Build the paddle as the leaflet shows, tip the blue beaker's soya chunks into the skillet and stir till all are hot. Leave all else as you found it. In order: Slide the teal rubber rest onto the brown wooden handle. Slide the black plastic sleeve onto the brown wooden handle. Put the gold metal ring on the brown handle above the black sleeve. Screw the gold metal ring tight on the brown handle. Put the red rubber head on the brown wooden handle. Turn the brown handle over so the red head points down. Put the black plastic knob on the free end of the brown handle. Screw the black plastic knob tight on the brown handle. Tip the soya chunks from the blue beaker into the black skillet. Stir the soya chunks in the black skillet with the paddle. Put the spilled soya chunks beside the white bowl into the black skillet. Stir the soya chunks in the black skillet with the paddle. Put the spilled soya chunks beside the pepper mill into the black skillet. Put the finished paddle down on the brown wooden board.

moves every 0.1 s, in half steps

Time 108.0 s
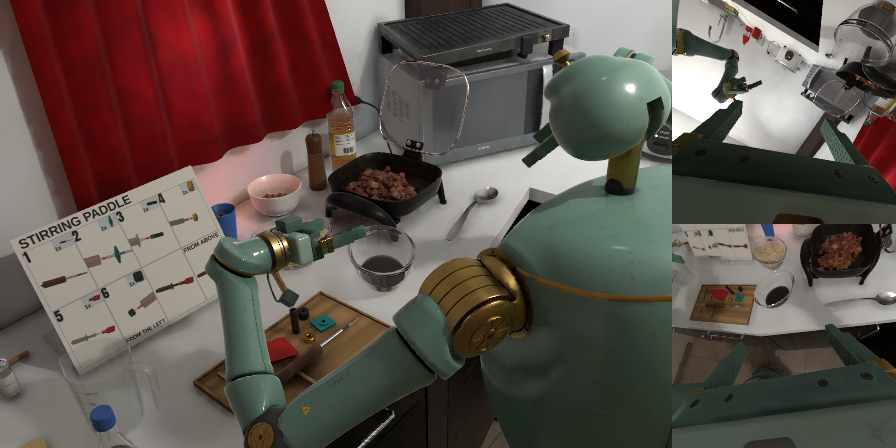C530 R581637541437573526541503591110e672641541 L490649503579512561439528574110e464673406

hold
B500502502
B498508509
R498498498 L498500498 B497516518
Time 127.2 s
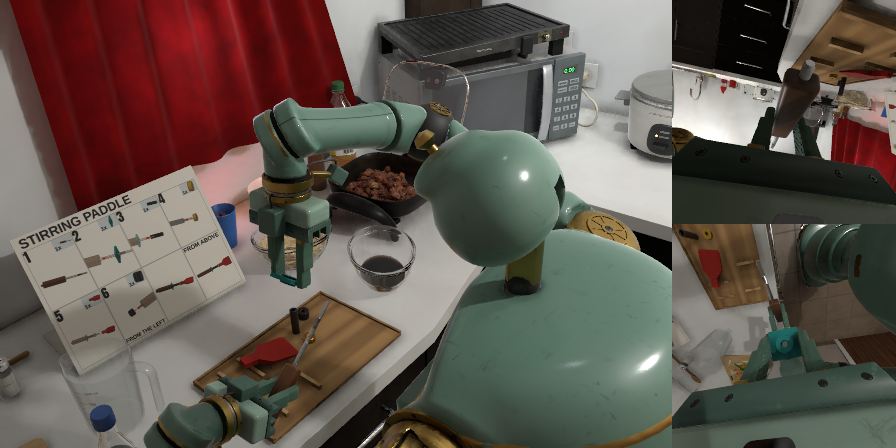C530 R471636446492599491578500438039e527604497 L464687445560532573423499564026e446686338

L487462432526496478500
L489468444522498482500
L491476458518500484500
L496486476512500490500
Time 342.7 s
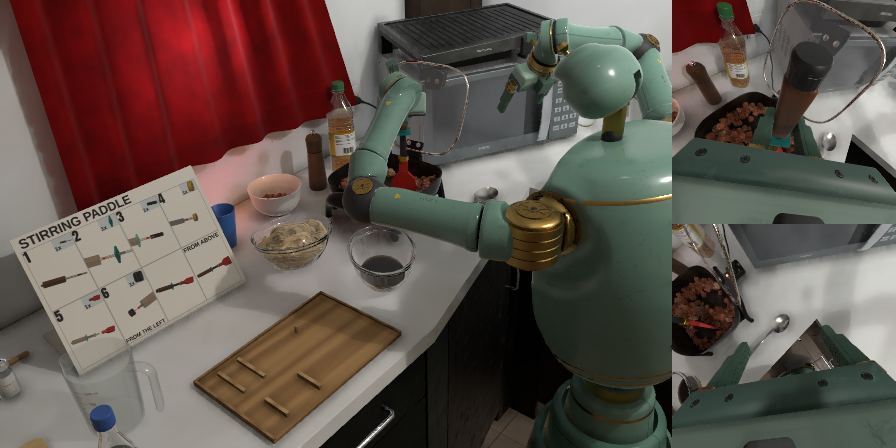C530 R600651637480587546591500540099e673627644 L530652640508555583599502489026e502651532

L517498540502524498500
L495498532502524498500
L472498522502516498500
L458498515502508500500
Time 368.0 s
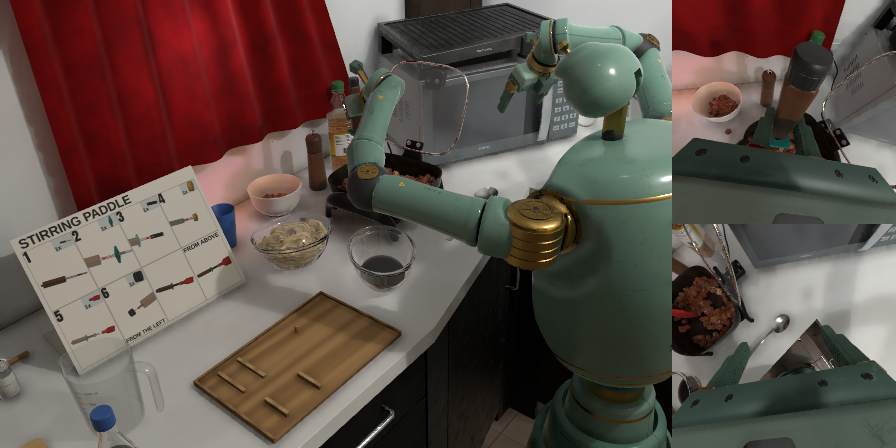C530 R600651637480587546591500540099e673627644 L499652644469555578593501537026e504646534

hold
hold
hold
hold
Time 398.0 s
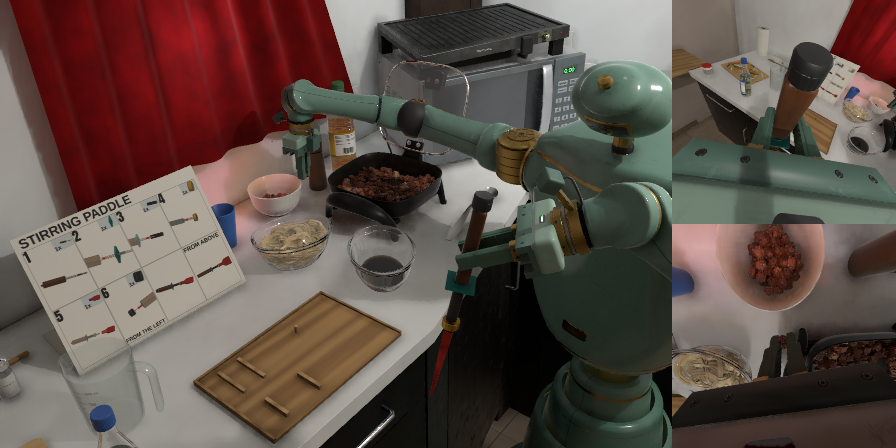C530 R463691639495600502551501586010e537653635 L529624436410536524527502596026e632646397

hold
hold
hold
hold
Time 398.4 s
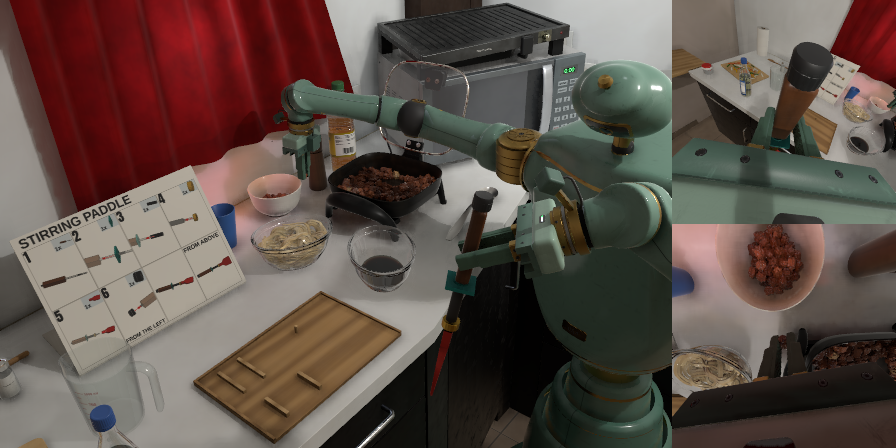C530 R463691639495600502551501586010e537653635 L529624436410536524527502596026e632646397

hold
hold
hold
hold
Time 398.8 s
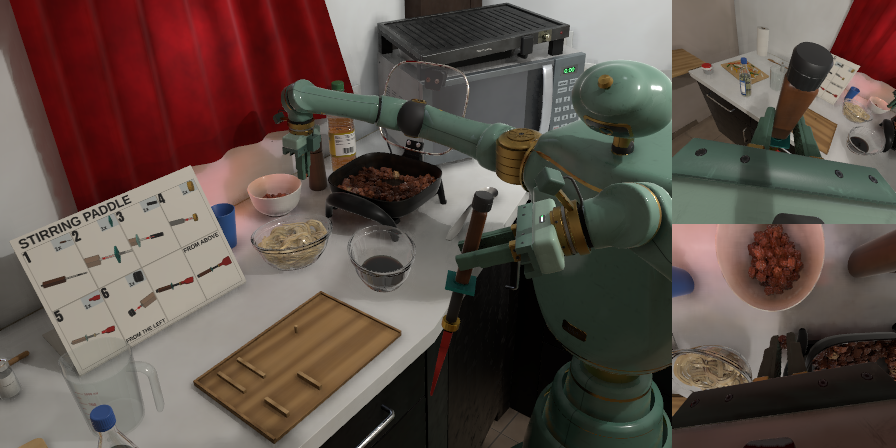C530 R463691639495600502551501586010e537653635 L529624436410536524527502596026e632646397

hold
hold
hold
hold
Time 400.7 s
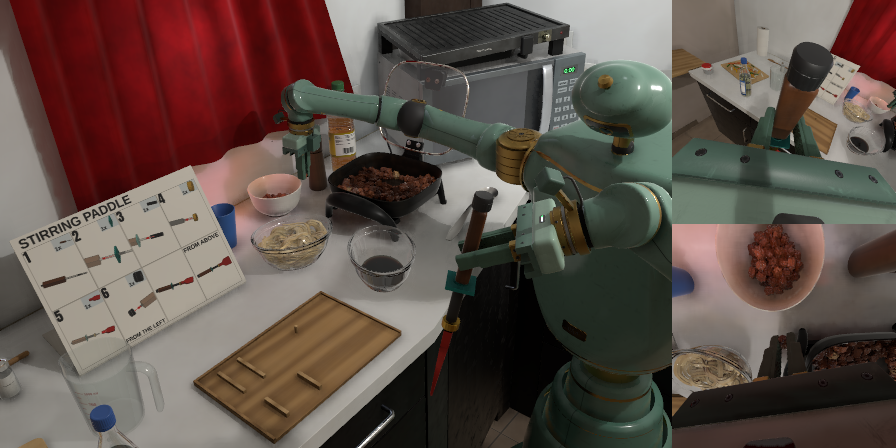C530 R463691639495600502551501586010e537653635 L529624436410536524527502596026e632646397

hold
hold
hold
hold
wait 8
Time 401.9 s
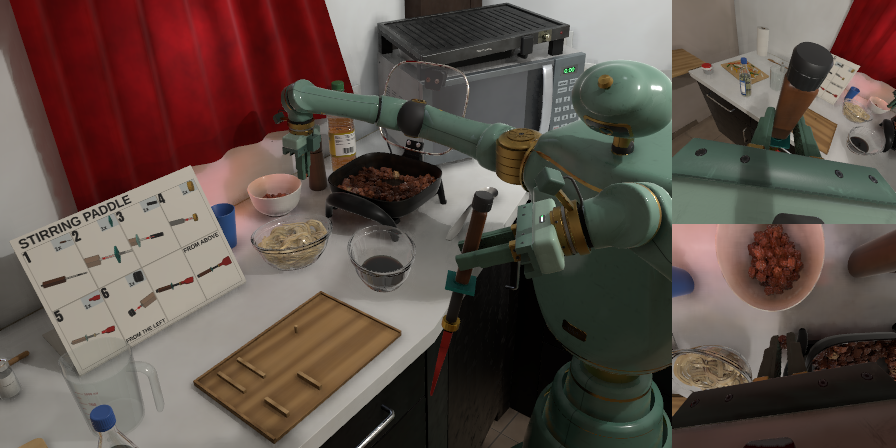C530 R463691639495600502551501586010e537653635 L529624436410536524527502596026e632646397

hold
hold
hold
hold
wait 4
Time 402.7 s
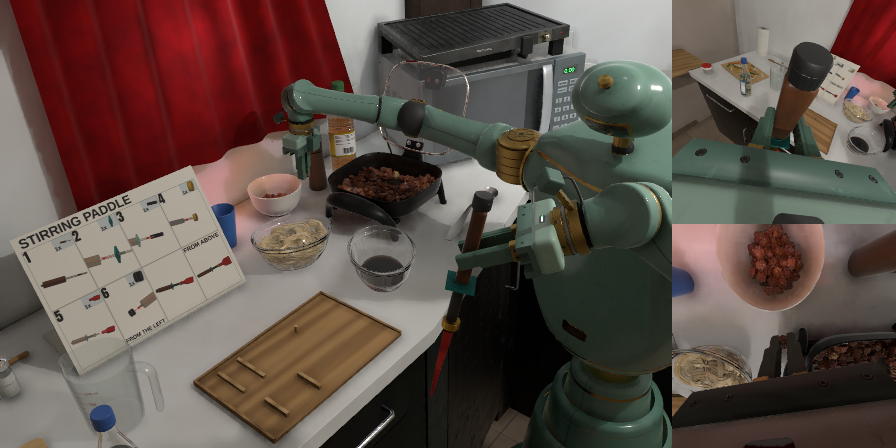C530 R463691639495600502551501586010e537653635 L529624436410536524527502596026e632646397

hold
hold
hold
hold
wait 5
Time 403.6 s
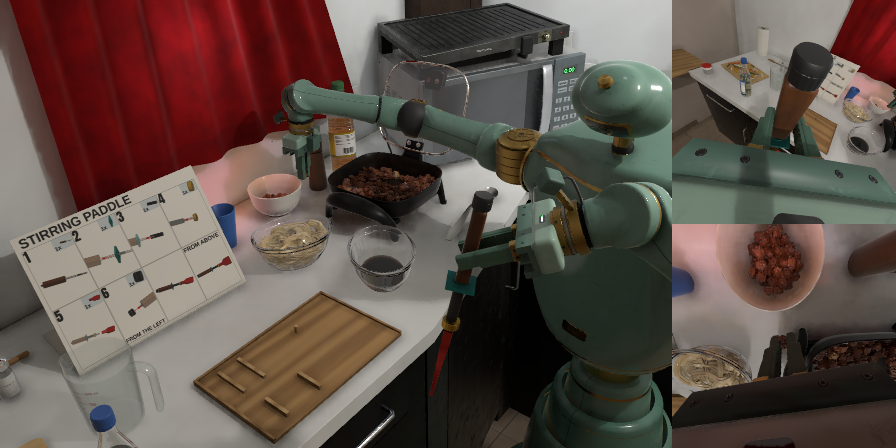C530 R463691639495600502551501586010e537653635 L529624436410536524527502596026e632646397

hold
hold
hold
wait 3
R528498506504510494500
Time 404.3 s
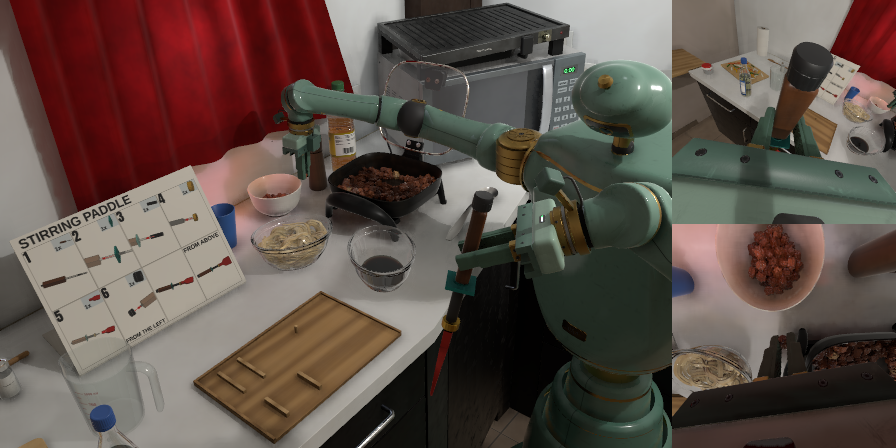C530 R463691639495600502551501586010e537653635 L529624436410536524527502596026e632646397

R556498509506520488500
R574498511508526484500
R584496511510528482500
R586496510510530480500
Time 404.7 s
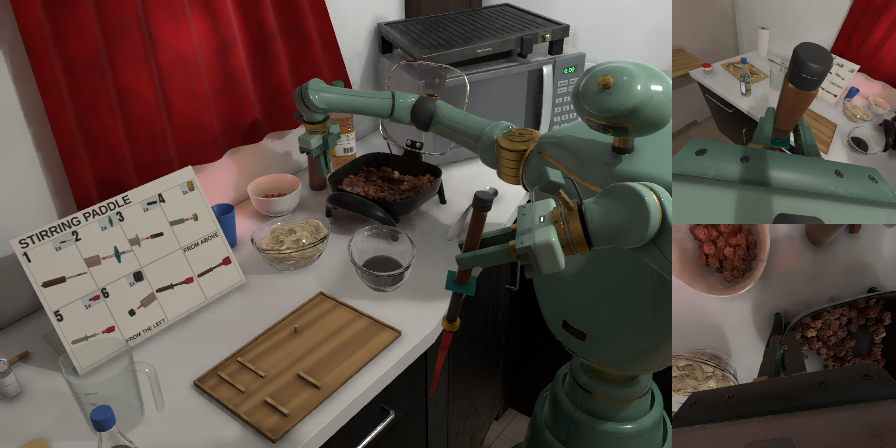C530 R477691641506599508564490576010e545653641 L529624436410536524527502596026e632646397

R586498510510530480500
R578502511508528482500
R568506509508524484500
R544520505506516490500e528480512
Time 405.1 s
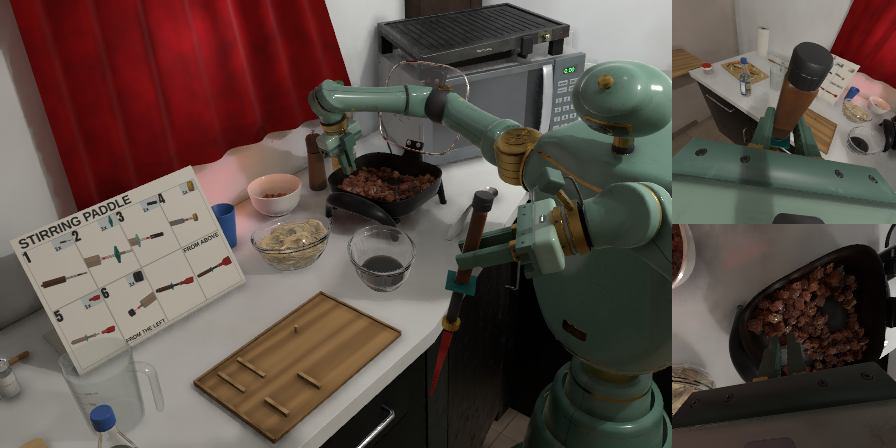C530 R493692643520597512576477561010e554650645 L529624436410536524527502596026e632646397

R524534502502508494500e514488506
R510542502
R504540502500500498516
R500522500500500500500
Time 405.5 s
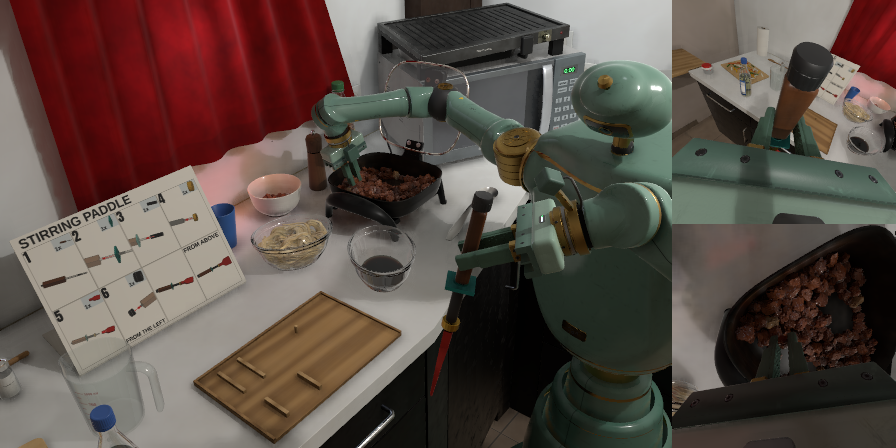C530 R496700644523596513577473558012e557649646 L529624436410536524527502596026e632646397

R500506500
hold
hold
hold
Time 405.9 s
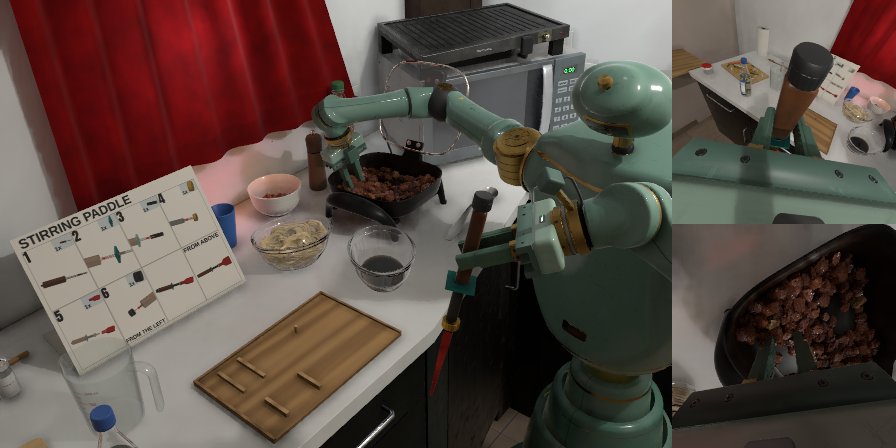C530 R496701644523596513577474558026e557649646 L529624436410536524527502596026e632646397

hold
hold
hold
hold
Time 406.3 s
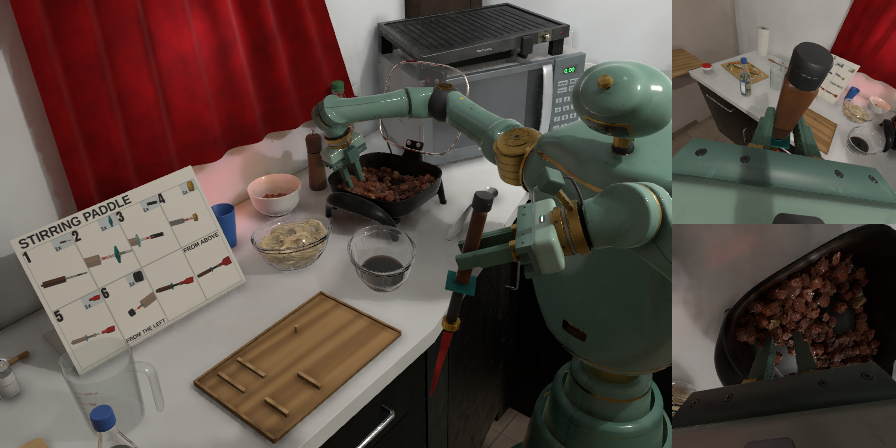C530 R496701644523596513578474558026e557649646 L529624436410536524527502596026e632646397

hold
hold
R502472500500500500504
R500448502500504502507
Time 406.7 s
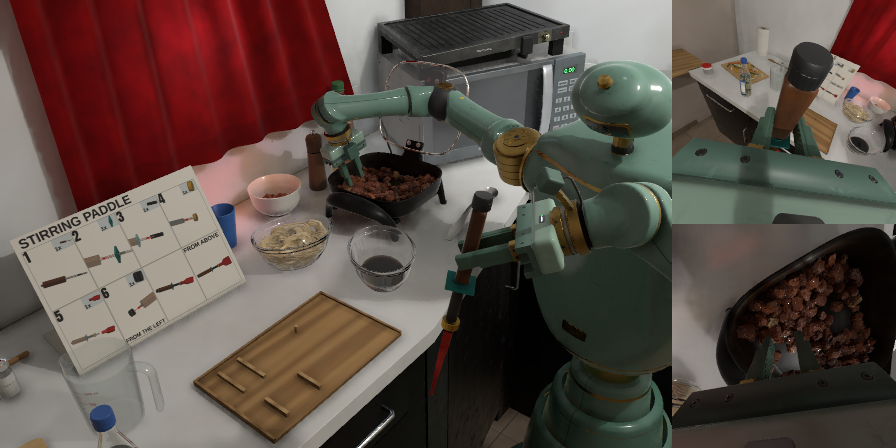C530 R496699644523596513577474558030e557648646 L529624436410536524527502596026e632646397

R498450512500514504500
R494466522498524506500
R492484528498532510500
R493494530500534510500
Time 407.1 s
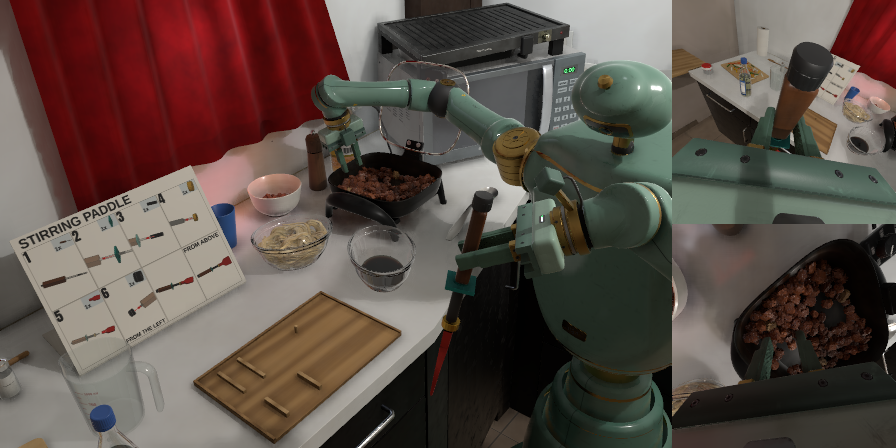C530 R495691648519598508589479541033e557646646 L529624436410536524527502596026e632646397

R491496530500536510500
R491496532500536512500
R491496532500536512500e508510504
R491496532500534512500e504508502
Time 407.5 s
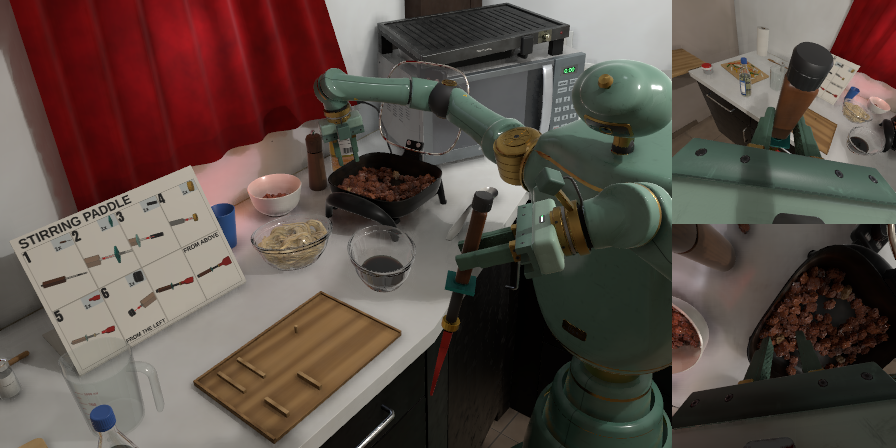C530 R493690655513599503598487516033e558647647 L529624436410536524527502596026e632646397

R491496532500534512500
R491496534500534512500
R491494538500534512500
R491494542500534514500
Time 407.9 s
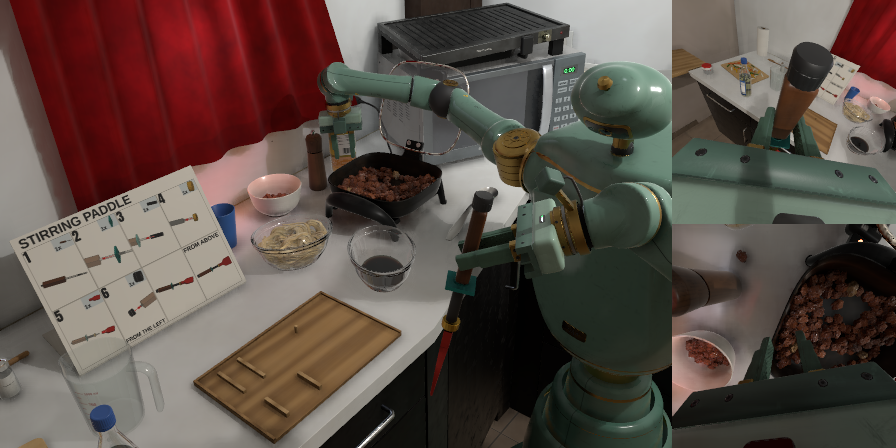C530 R491690663505600501599495490033e559647647 L529624436410536524527502596026e632646397

R489494546502534516500
R487494550504534516500
R487492556504532518500
R487490562506530522500
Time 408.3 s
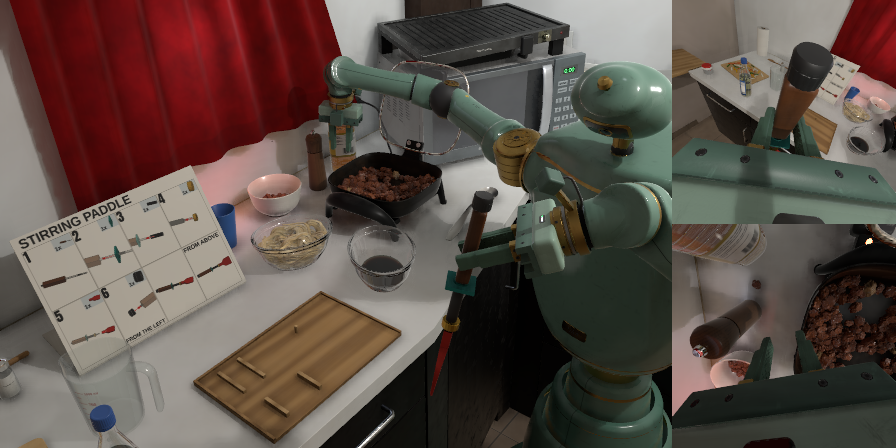C530 R488688674492600503594508466033e559647647 L529624436410536524527502596026e632646397

R487488568508526522500
R487486570510524522500
R485492568510522522500
R485500562510518520500
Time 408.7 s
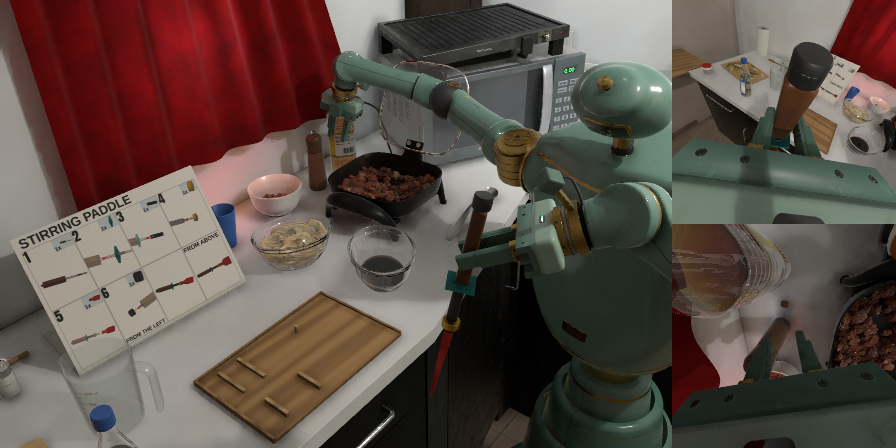C530 R485687689479597512584525451033e559648647 L529624436410536524527502596026e632646397

R487514546506512514500
R491526530504508508500
R492536518
R492538510
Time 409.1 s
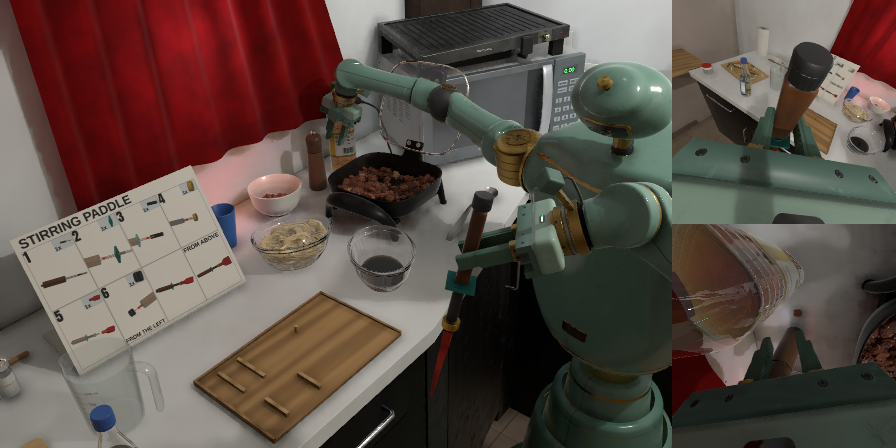C530 R483693695475595516580530447033e558650647 L529624436410536524527502596026e632646397

R496522504
R500506500
hold
hold
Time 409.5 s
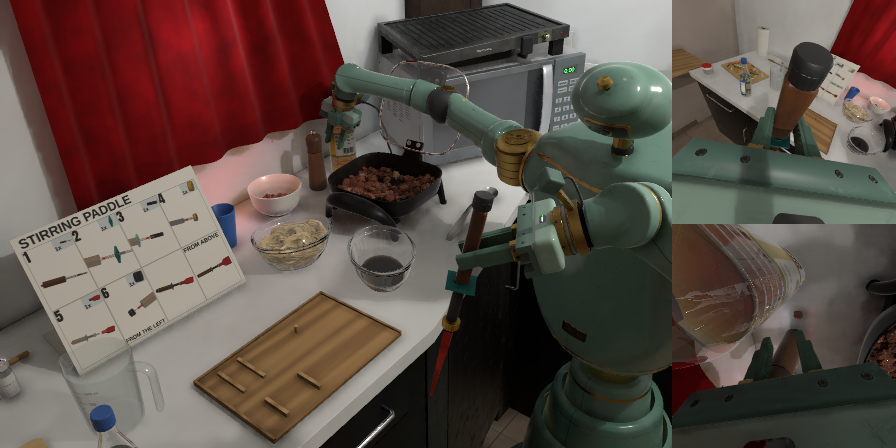C530 R482695695474595516580530448033e557651647 L529624436410536524527502596026e632646397

R500520500502502496503
R498542500502504492500
R498548498502504492497
R500546498500502494500
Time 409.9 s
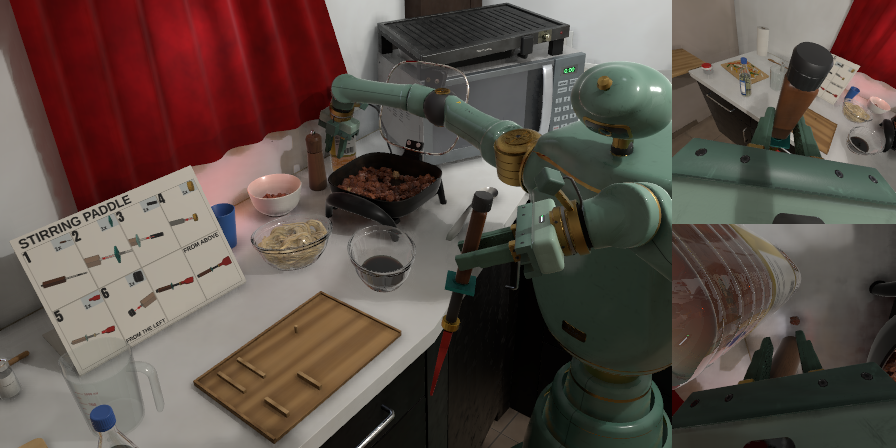C530 R482703695480596518580527446033e555652646 L529624436410536524527502596026e632646397

R502544500
R502544500
R502544500
R502542500
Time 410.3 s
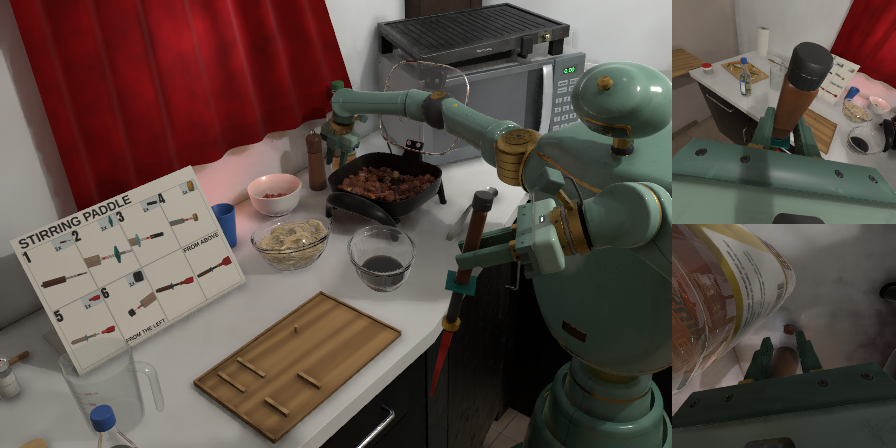C530 R482712695480596518580526446033e554654645 L529624436410536524527502596026e632646397

R502534500500500500503
R500526500
R500522500500500500497
R500518500
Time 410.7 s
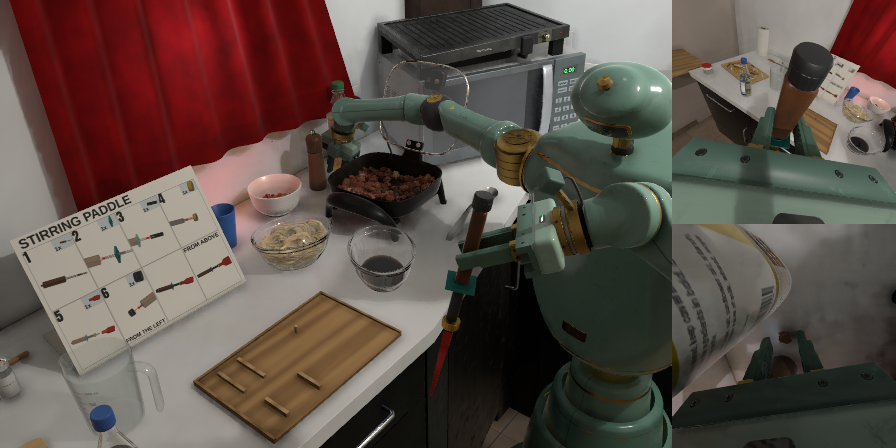C530 R482719695480596518580526446034e553655645 L529624436410536524527502596026e632646397

R502516500
R502516500
R502510500
hold
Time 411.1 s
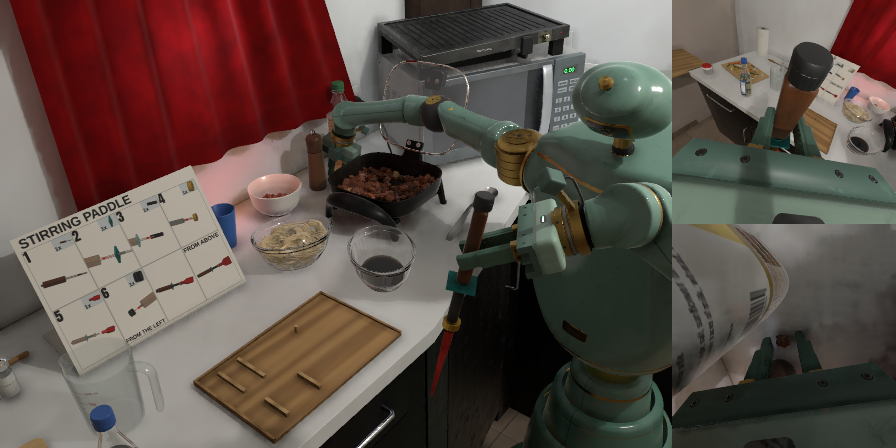C530 R482721695480596518580527446032e552655645 L529624436410536524527502596026e632646397

hold
R498502502500500500503
R498500502500500500497
hold
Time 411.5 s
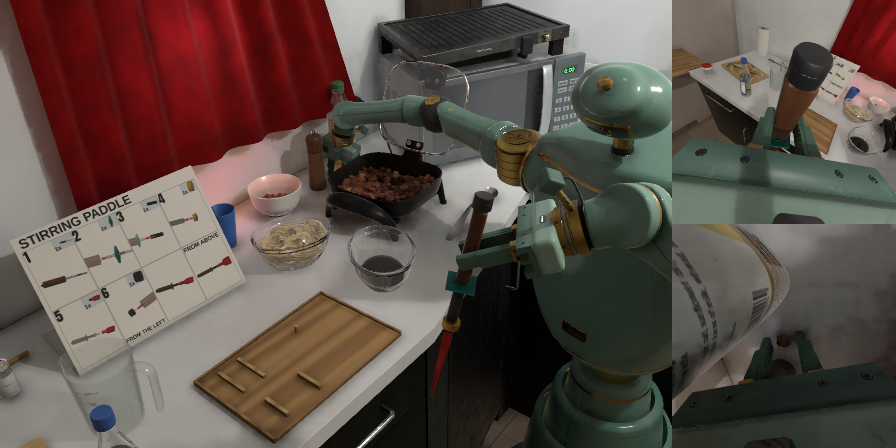C530 R482721695480596517580526446033e552656644 L529624436410536524527502596026e632646397

hold
R500500500500500500509
hold
R500500502500500500497
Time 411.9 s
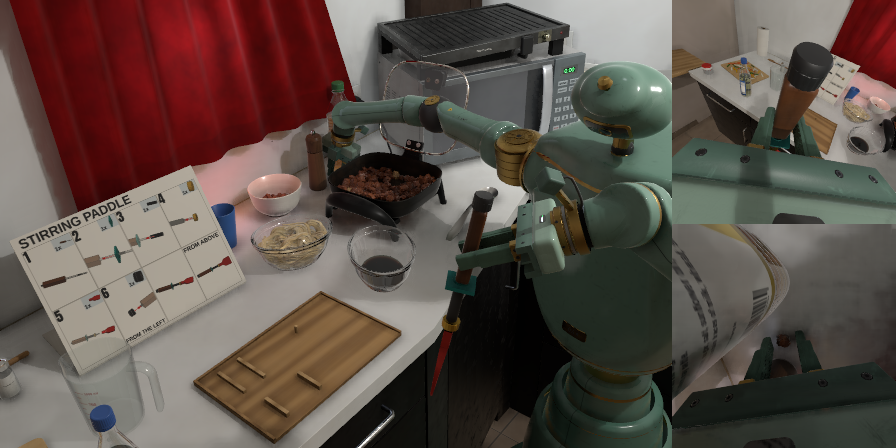C530 R482721695481597517580526446032e552656644 L529624436410536524527502596026e632646397

R500500502500500500509
R500498500500500500497
hold
hold
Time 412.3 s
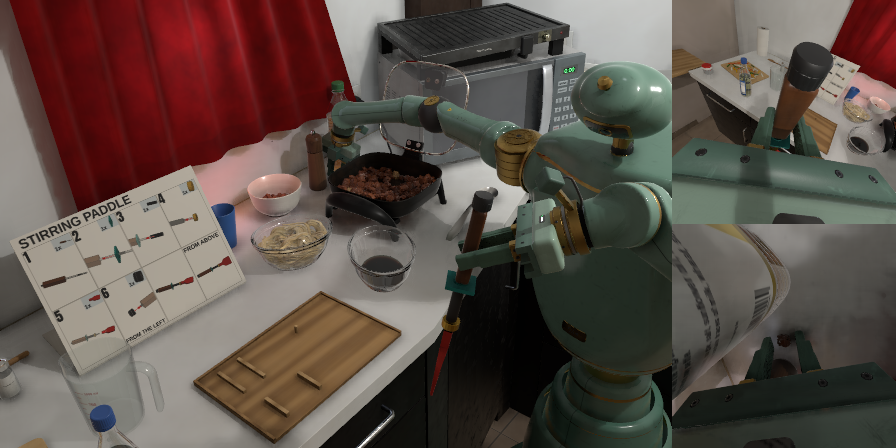C530 R482721695481597517580526446031e551656644 L529624436410536524527502596026e632646397

hold
R500500500500500500509
R500500500500500500497
hold
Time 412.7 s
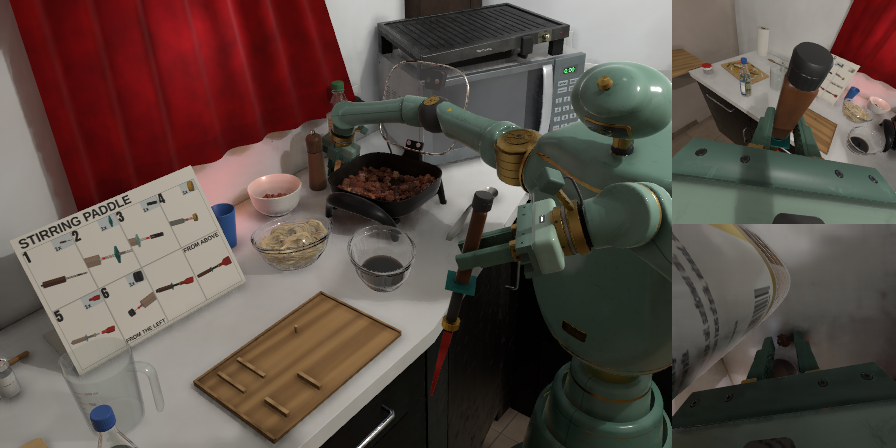C530 R482721695481597517580526446028e551656644 L529624436410536524527502596026e632646397

hold
R502500500500500500497
hold
R500500502
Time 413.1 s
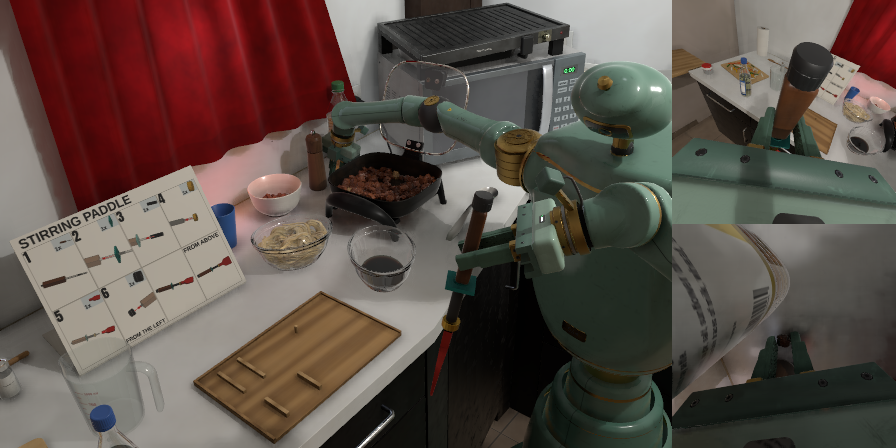C530 R482721695481597518580526446020e552656644 L529624436410536524527502596026e632646397

R500502502500500502497
hold
R502500502500500500497
hold
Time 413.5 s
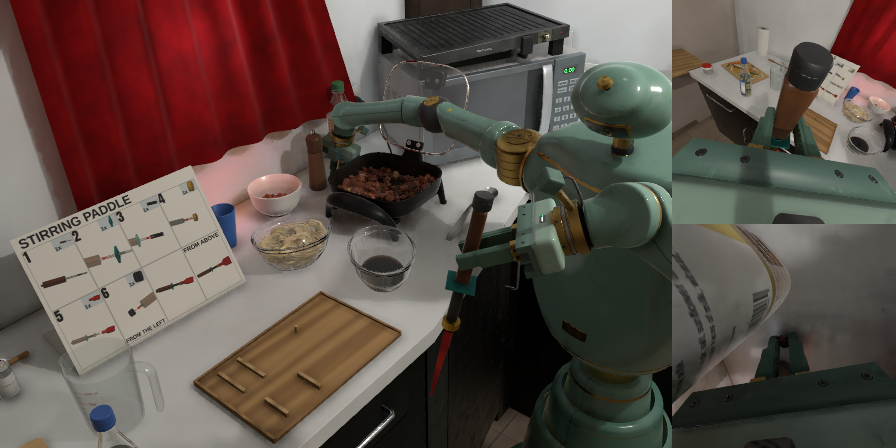C530 R482722695480596517580526446014e551656644 L529624436410536524527502596026e632646397

R500500500500500500497
hold
hold
hold
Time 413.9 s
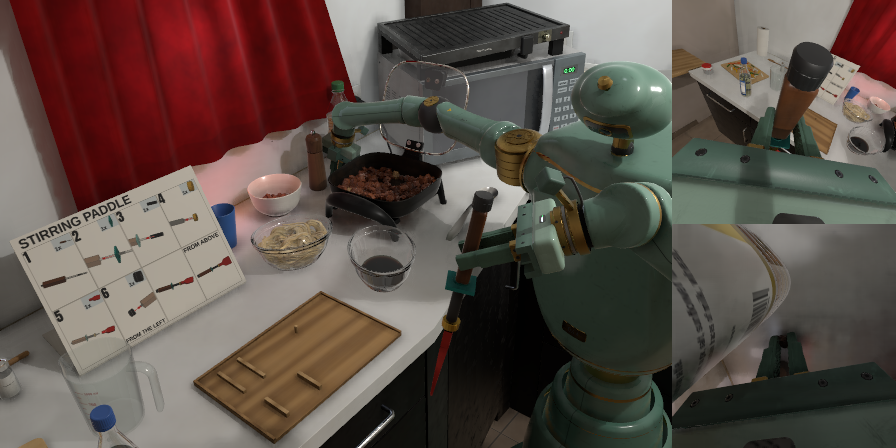C530 R481722695480596518580526446012e551656644 L529624436410536524527502596026e632646397

hold
hold
hold
hold
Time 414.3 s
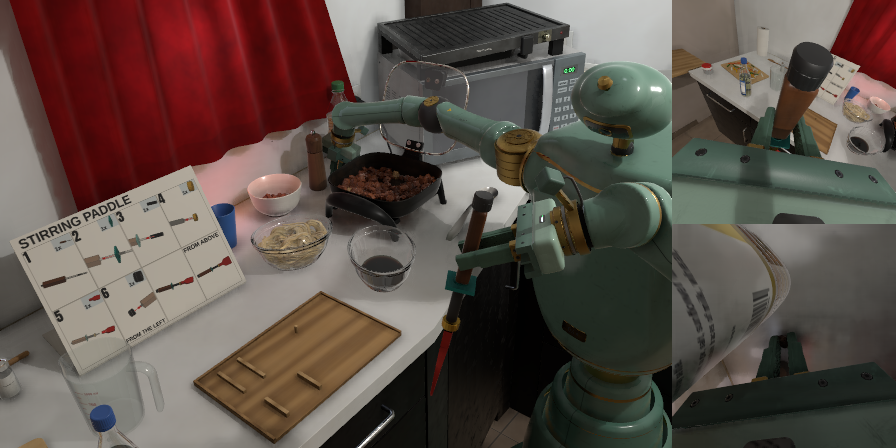C530 R481722695480596518580526446012e551656644 L529624436410536524527502596026e632646397

hold
hold
R500488500
R500476500
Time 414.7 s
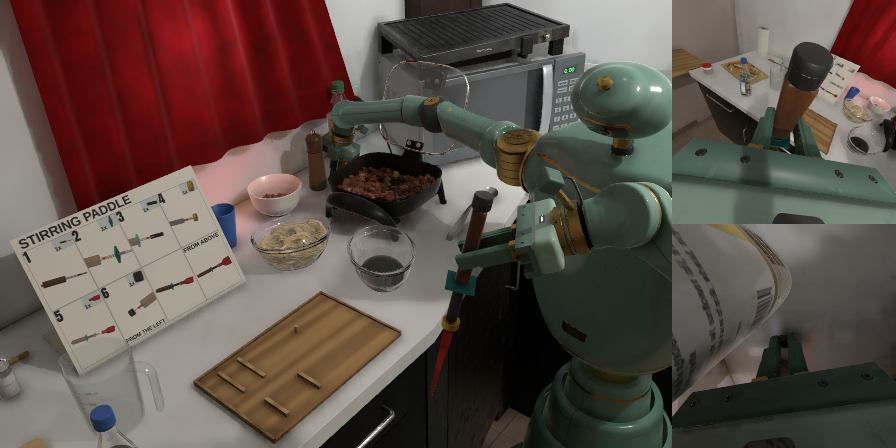C530 R481721695480596518580526446012e551656644 L529624436410536524527502596026e632646397

R502464500
R502456500
R502448500
R500442500
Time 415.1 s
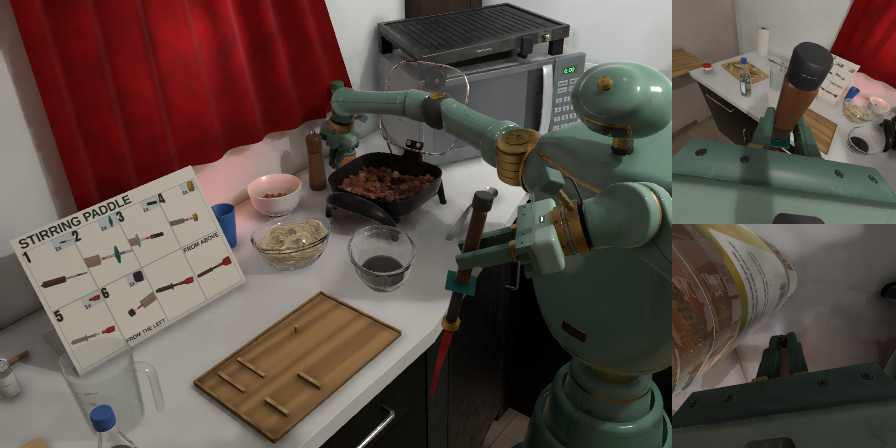C530 R482710695480596517580526446012e553654645 L529624436410536524527502596026e632646397

R500438500
R500436500
R504436498
R506438496e504498500
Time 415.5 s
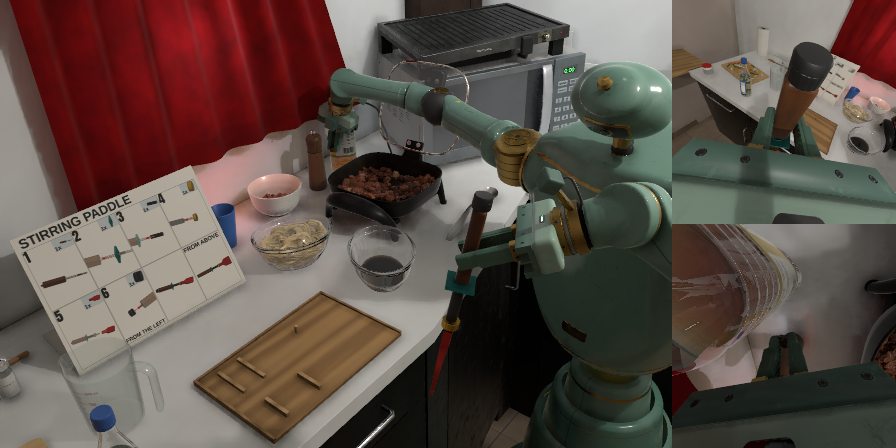C530 R482697695480596517580526446012e553651645 L529624436410536524527502596026e632646397

R506442496
R506450496
R504470498
hold
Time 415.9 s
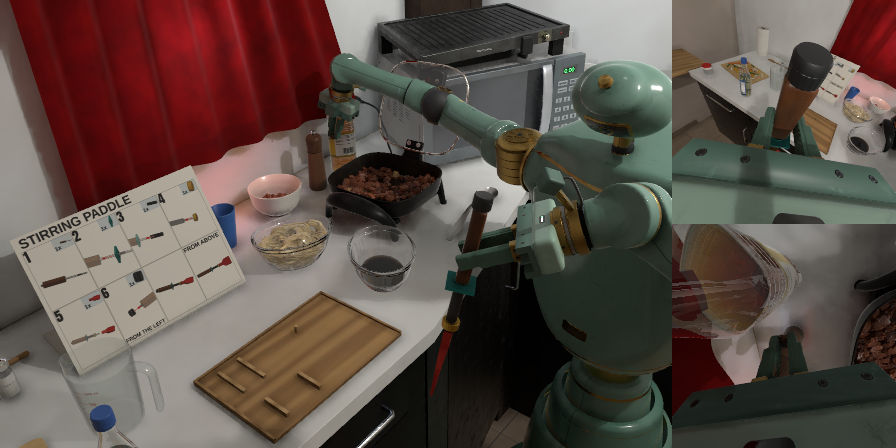C530 R483688694480596517580526446012e553650645 L529624436410536524527502596026e632646397

hold
hold
hold
hold
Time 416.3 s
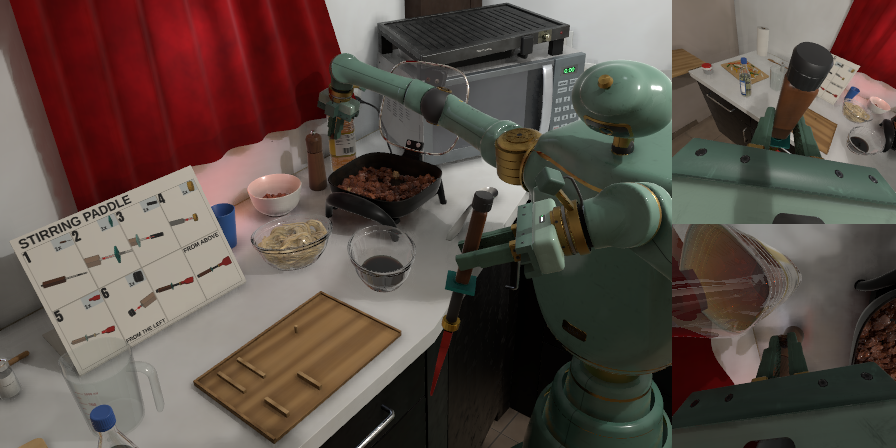C530 R483688694480596517580526446012e553650645 L529624436410536524527502596026e632646397

hold
hold
hold
R502498500
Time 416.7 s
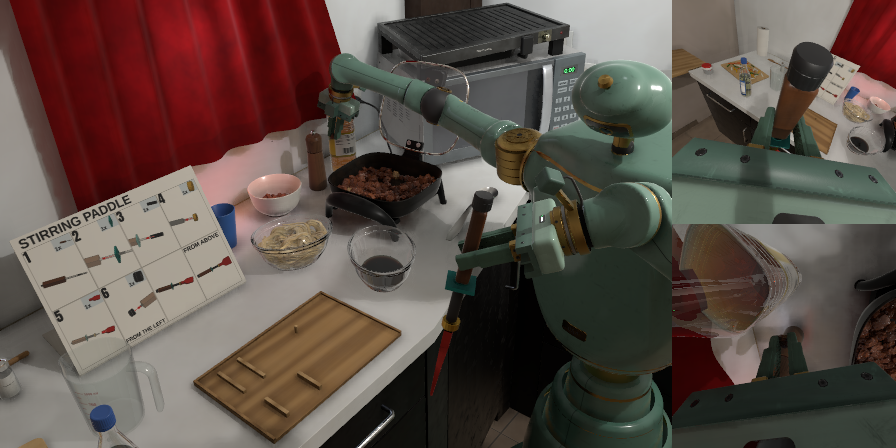C530 R483688694480596517580526446012e553650645 L529624436410536524527502596026e632646397

hold
hold
hold
hold
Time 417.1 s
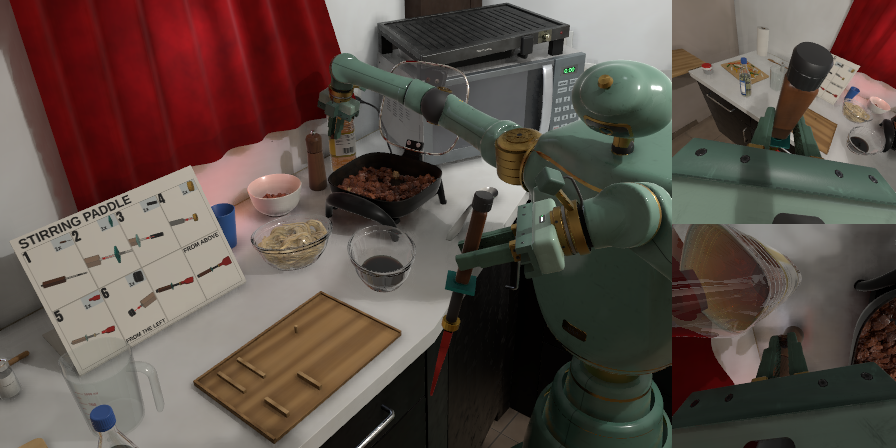C530 R483688694480596517580526446012e553650645 L529624436410536524527502596026e632646397

hold
R506502474498490494500
R513502446494482488500
R519502428490476482500
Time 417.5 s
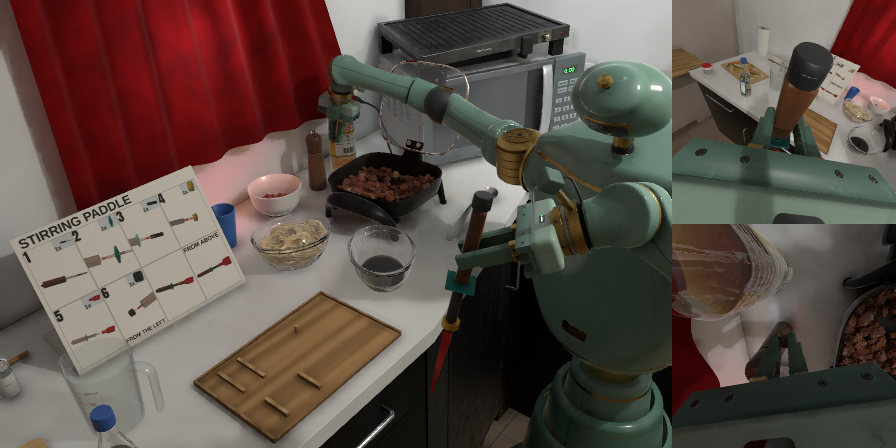C530 R484688688483597515584522451012e556650646 L529624436410536524527502596026e632646397

R521504420488474480500
R521506416486472478500
R523504416486470478500
R523502418488470478500
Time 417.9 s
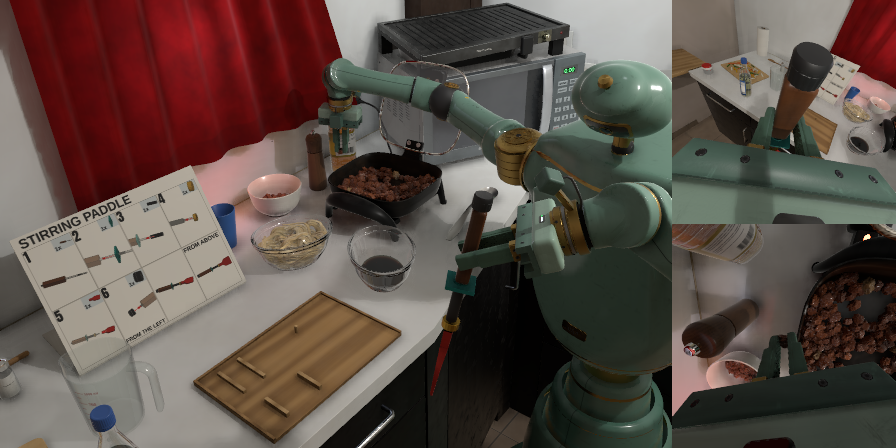C530 R489689669498600503596503471012e559649647 L529624436410536524527502596026e632646397

R525502420490472478500
R527504418490470478500
R529506419492470478500e498496498
R527508428494472480500e494500498
